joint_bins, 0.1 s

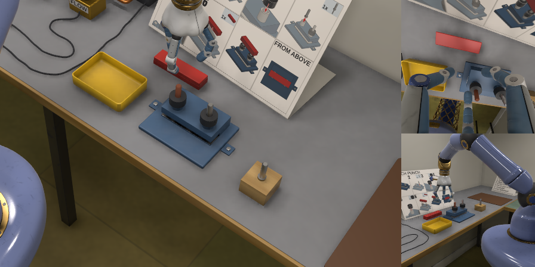R joints -22 48 -47 80 36 67 77, 600 -56 120, 1 0 -100, -28 -96 0, 58, tips 0 -37 147, 32 19 146, -32 18 147. Torso joints 480. Base. Camera -217 -631 1104, 53 33 -78, 60 -79 8

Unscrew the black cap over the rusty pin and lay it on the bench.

123 126 120 140 133 125 158 99 128 130 128 126 127 128 130 128 128 128 128 128 128
